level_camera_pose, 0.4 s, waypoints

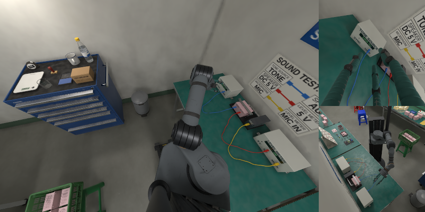R 494 693 624, 82 51 27, 49 -86 15, 60. Base. Camera 850, 0 85 53, 100 0 0
R623673406582551527549414515060 B500500500

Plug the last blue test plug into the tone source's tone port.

R619670404582551525549414515060
